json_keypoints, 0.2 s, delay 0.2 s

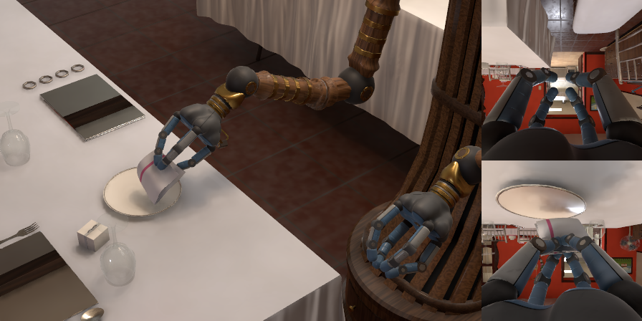R 822 -275 864, 87 1 -50, 35 71 61, 4, tips 0 -10 180, 11 -3 180, -1 13 180, -12 5 180. L 653 312 884, 86 1 -50, -36 70 -61, 30, tips 0 25 179, 25 0 178, 0 -25 179, -25 0 178. Camera 1600 1093 2076, -47 -64 -61, -80 60 -1
{"right": {"points": [718.0, -276.0, 923.8, 817.8, -283.6, 856.5, 826.1, -266.7, 871.1], "thumb": [0.0, -10.2, 180.0], "index": [11.5, -3.0, 180.3], "middle": [-0.7, 13.2, 180.2], "ring": [-11.9, 5.0, 179.6]}, "left": {"points": [549.3, 311.3, 943.7, 644.0, 330.0, 868.2, 662.1, 294.7, 898.8], "thumb": [0.0, 24.6, 178.7], "index": [25.1, 0.1, 178.3], "middle": [-0.2, -25.0, 178.7], "ring": [-25.1, -0.1, 178.4]}}

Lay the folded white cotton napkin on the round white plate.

{"right": {"points": [744.1, -312.8, 909.1, 839.9, -319.1, 836.4, 847.7, -304.9, 848.1], "thumb": [0.0, 15.2, 163.5], "index": [-23.0, 0.3, 154.6], "middle": [0.4, -21.7, 155.2], "ring": [22.1, -0.3, 154.7]}, "left": {"points": [549.0, 311.6, 943.7, 643.7, 330.3, 868.2, 661.9, 294.9, 898.9], "thumb": [0.0, 25.2, 178.7], "index": [25.3, 0.0, 178.2], "middle": [-0.2, -25.3, 178.5], "ring": [-24.8, -0.1, 178.3]}}
